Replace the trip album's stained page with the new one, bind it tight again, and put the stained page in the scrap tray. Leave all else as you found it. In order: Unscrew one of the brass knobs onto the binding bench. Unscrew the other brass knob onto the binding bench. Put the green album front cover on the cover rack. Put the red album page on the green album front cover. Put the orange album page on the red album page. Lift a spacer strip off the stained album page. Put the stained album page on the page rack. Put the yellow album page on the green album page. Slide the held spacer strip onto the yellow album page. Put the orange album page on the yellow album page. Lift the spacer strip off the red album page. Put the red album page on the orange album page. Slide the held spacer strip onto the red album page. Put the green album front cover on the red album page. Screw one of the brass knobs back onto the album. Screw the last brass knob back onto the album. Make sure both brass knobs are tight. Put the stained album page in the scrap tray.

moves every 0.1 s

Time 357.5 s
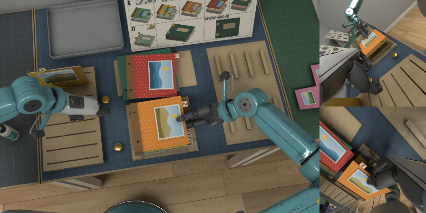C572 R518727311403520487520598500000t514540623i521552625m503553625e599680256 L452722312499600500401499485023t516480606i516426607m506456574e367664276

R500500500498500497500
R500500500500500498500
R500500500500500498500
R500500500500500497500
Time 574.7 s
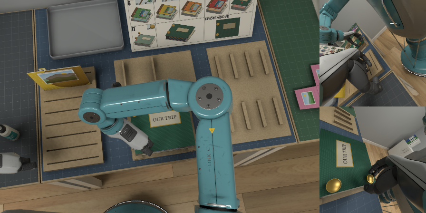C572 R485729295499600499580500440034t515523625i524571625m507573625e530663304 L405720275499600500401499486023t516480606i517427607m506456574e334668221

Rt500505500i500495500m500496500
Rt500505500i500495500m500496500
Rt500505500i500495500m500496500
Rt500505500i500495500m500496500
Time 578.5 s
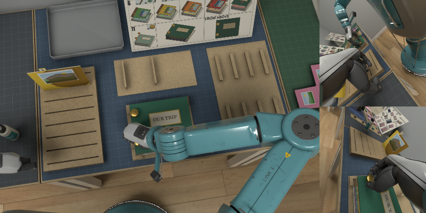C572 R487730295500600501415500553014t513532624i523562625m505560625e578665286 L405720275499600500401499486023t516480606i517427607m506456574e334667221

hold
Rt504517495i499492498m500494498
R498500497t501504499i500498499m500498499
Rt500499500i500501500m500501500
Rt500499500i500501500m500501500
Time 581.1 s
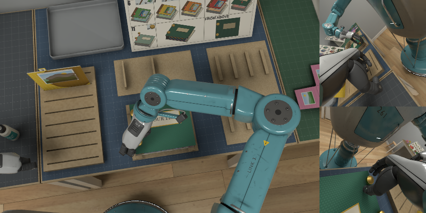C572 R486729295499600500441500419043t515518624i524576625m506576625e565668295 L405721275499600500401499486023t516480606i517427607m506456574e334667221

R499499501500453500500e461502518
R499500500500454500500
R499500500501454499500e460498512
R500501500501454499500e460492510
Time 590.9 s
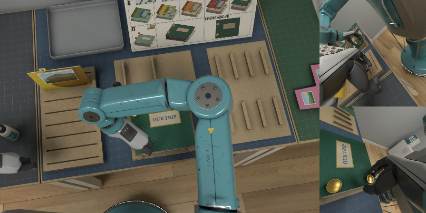C572 R485729295500600499580500440038t515520624i524573625m506573626e530661304 L405721275499600500401499486023t516480606i517427607m506456574e334667221

Rt500504500i500496500m500494500
Rt500504500i500496500m500494500
Rt500504500i500496500m500494500
Rt500504500i500496500m500494500
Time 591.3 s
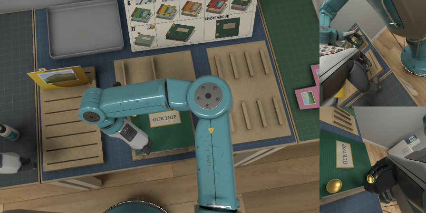C572 R485729295500600499580500440026t515525624i524568625m506564626e530661304 L405721275499600500401499486023t516480606i517427607m506456574e334667221

Rt500504500i500496500m500494499
Rt500504500i500496500m500499499
Rt500505500i500496500
Rt500499500i500495500
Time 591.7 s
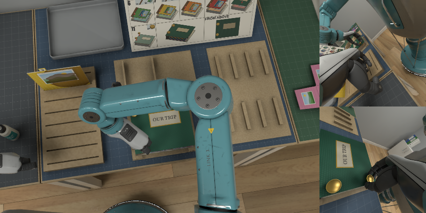C572 R485729295500600499580500440019t515529625i524563626m506563625e530661304 L405721275499600500401499486023t516480606i517427607m506456574e334667221

Rt501513496i499494498m500492497
Rt502523492i498490496m500486495
Rt503528489i498488495m499485494
hold
Ri498487496m499486494
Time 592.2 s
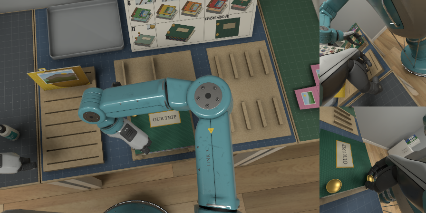C572 R485729295500600499580500440014t515531624i524562625m505560625e530661304 L405721275499600500401499486023t516480606i517427607m506456574e334667221

hold
hold
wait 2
R500499500501506500500
R500499501501512500500
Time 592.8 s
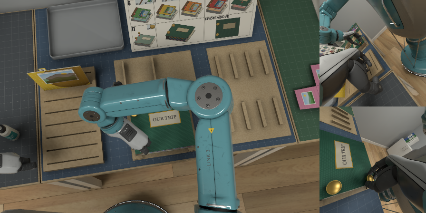C572 R485729295500600500576500436014t515532624i524562625m505560625e530661304 L405721275499600500401499486023t516480606i517427607m506456574e334667221

R501499501500519500500
R501499500500525500500e513500499
R500499500500527500500
R500499500500527501500
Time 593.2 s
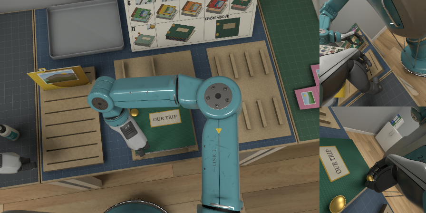C572 R486729296500600500549500413014t515532624i524562625m505559625e535662304 L405720275499600500401499486023t516480606i517427607m506456574e334667221

R500500500500522501500i497486495
R500499500500516500500
R500499500500508500500
Rt502526490
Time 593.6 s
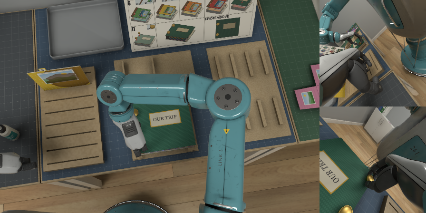C572 R486729296500600500531500405014t515532624i524562625m505559625e540663304 L405721275499600500401499486023t516480606i517427607m506456574e334667221

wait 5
R500498500
hold
hold
hold
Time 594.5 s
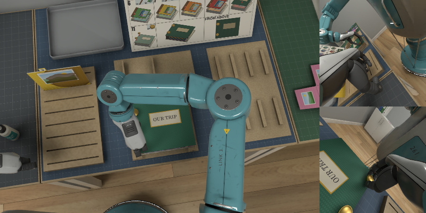C572 R486729296500600500531500405014t515532624i524562625m505559625e540663304 L405721275499600500401499486023t516480606i517427607m506456574e334667221

R500499500500506500500e504496500
R500499500500513500500
R500499500500520500500
R500499500500524500500
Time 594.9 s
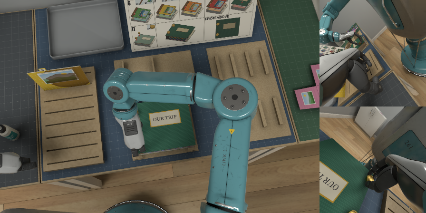C572 R486729296500600500510500401014t515532624i524562625m505559625e543663303 L405720275499600500401499486023t516480606i517427607m506456574e334668221

R501499499500527500500e522498494
R500499500501527501500
R500499500501522501500t502528489i497485494
R501499499500515500500t502527489
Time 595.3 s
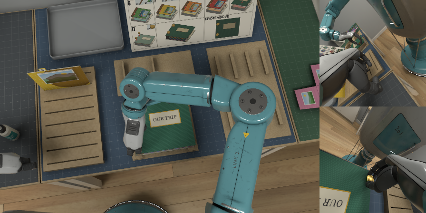C572 R486729296499600501476500403014t514532624i523562625m505560625e552663301 L405721275499600500401499486023t516480606i517427607m506456574e334667221

R500499500500508500500t503526489i498486494m501488494
R500499500500503500500t504528488i498486494m501487493
Rt505532486i497484493m500485492
Rt504526490i497487495m499487494
hold
Rt505526489
hold
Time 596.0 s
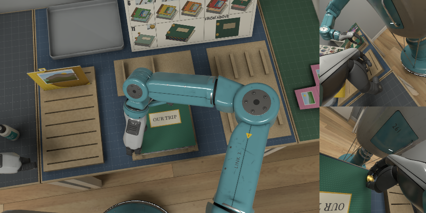C572 R486729296500600500471500404014t513532624i524561625m505560625e554663300 L405721275499600500401499486023t516480606i517427607m506456574e334667221

R500499500500504500500
R500499500500509500500t506530487i497485494m500485493
R500499500500516500500t507533485i497483493m500483492e513495495
R501499500500523500500t507537482i496481492m500482491
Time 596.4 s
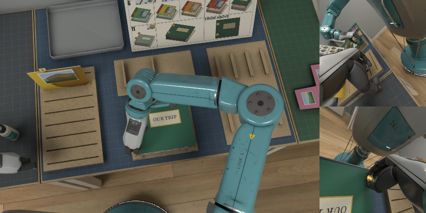C572 R486729296500600500459500409014t513532624i524561625m506560625e557662299 L405721275499600500401499486023t516480606i517427607m506456574e334667221

R501499500500527500500t508537482
R501499500500528500500
R501499500500524500500e519494489
R501500500500519500500
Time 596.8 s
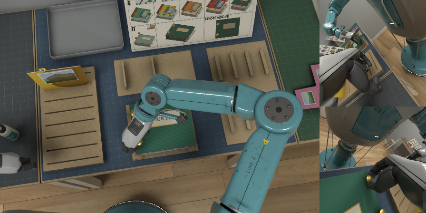C572 R486729296500600500428500430014t509532623i523560624m510561625e565661295 L405720275499600500401499486023t516480606i517427607m506456574e334667221

R501500500501512500500t514537482
hold
R501499501500501500500t516537481i498483493m495481490
hold
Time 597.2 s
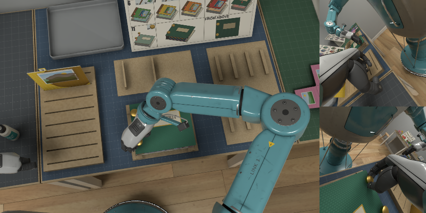C572 R486729295499600500421500438013t509532623i523560624m511560625e568660293 L405721275499600500401499486023t516480606i517427607m506456574e334666221

Rt517538481m494480490
Rt512527489i498488495m495484492
Rt503508498i499496499m498495499
Rt499499500i499500500m500501500
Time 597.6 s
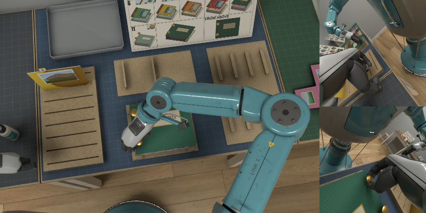C572 R486729296499600500421500438014t509531623i524560625m510561625e568660293 L405721275499600500401499486023t516480606i517427607m506456574e334666221

Ri499501500
Rt500499500i500502500m501501499
Rt501498499i500502499m501501499
Rt502494500i500506500m500507499
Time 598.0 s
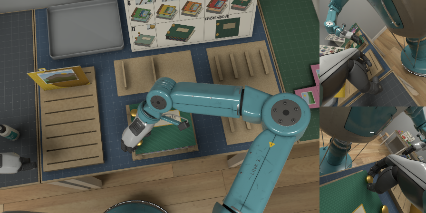C572 R486729296499600501421500438020t509529623i524563624m511565625e568660293 L405721275499600500401499486023t516480606i517427607m506456574e334666221

Rt504489500i500514500m499512499
Rt505490501i500513501m497512500
Ri500507500m498506500
Rt503497501m497501501
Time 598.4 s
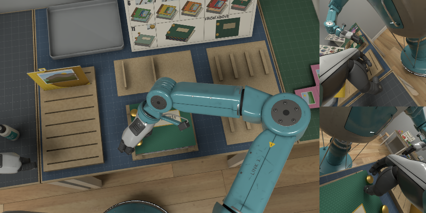C572 R486729296500600501421500438043t514518624i524576625m509576625e568660293 L405721275499600500401499486023t516480606i517427607m506456574e334666221

hold
Rm498500500
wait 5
R500501500
hold
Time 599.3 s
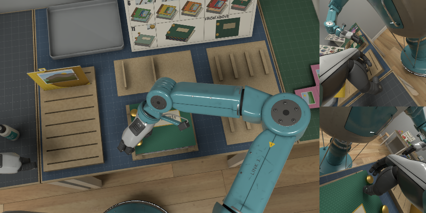C572 R486729296500600501421500438043t515517625i524576625m507576625e568660293 L405721275499600500401499486023t516480606i517427607m506456574e334666221

hold
hold
R501500500
hold
R501500500
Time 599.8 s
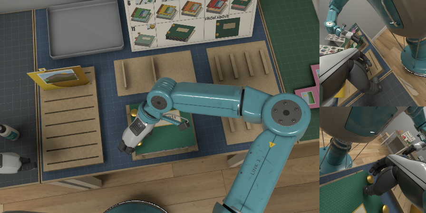C572 R487729296500600501421500438043t515517625i524576625m507576625e568660293 L405721275499600500401499486023t516480606i517427607m506456574e334666221

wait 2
Rt500503500i500498501m500497500
Rt500506500i500496501m500495500
hold
Rt500505500i500494500m500495500
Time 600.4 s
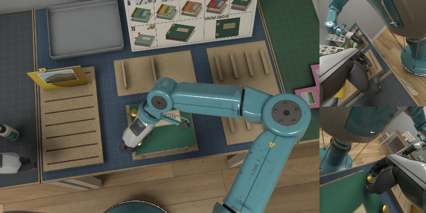C572 R487729296500600501421500438034t515523625i524572626m507571625e568660293 L405721275499600500401499486023t516480606i517427607m506456574e334666221

Rt500505500i500493500m500495500
Ri500493500m500495500
Rt500505500i500494500m500495500
Rt500505500i500493500m500495500
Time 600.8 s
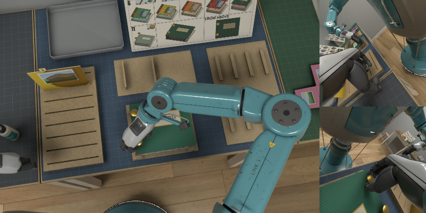C572 R487729296500600501421500438022t515528625i524564626m507565625e568660293 L405721275499600500401499486023t516480606i517427607m506456574e334666221

Rt500505500i500493500m500495500
Rt500505500i500498499m500499500
Rt501509497i499494497m500496498
Rt503526490i497486495m499488495
Rt505539480i496478491m499481490
R500499500t505541478i495476490m499479489
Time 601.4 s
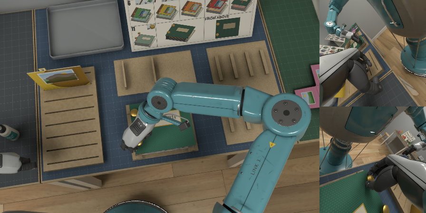C572 R487729296500600501421500438015t516532624i525561626m507563625e568660293 L405721275499600500401499486023t516480606i517427607m506456574e334666221

Rt505541478i495476490m498478489
hold
Rt504542477
Ri493479490
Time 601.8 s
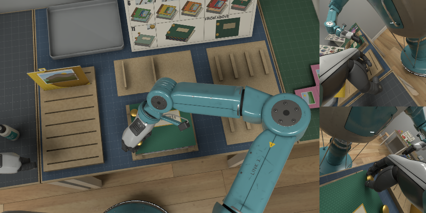C572 R486729296499600501421500438014t516532624i528558625m511563625e568660293 L405721275499600500401499486023t516480606i517427607m506456574e334666221

hold
hold
R500499500500503500500
R500499501500506500500
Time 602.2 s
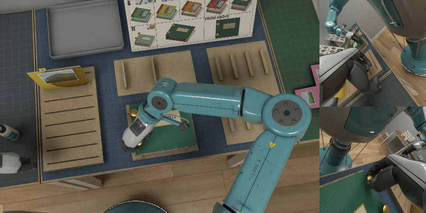C572 R487729295500600500420500440014t515532624i526559625m511563625e568660293 L405721275499600500401499486023t516480606i517427607m506456574e334666221

R500499501500509500500
R500499500500512500500
R501499500501514500500t509542477i494480491m494476488e508492494
R501499500501515500500
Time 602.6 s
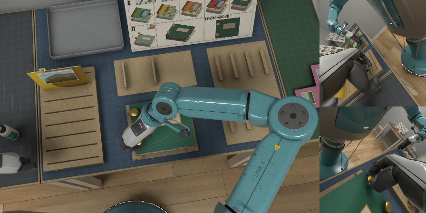C572 R487729295500600501411500454013t512533624i526558625m510564625e571659291 L405721275499600500401499486023t516480606i517427607m506456574e334667221

R500499501500514500500
R500499501500514500500
R500499501500512500500t513541477m498475487
R500499501500509500500
